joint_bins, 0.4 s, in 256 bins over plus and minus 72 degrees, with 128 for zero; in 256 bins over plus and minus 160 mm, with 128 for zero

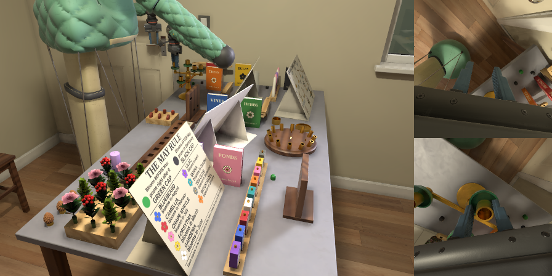R joints 40 36 -77 129 -133 100 98, 457 -38 211, 1 0 -100, 24 97 0, 35. L joints 41 64 -63 132 63 -90 -54, 526 282 292, 0 0 -100, 89 -45 1, 36. Torso joints 938. Base. Camera -763 -1639 750, 60 64 -47, 73 -68 0

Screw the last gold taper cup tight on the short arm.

145 130 111 128 135 117 48 80 128 128 128 128 128 128 128 83 128 128 128 128
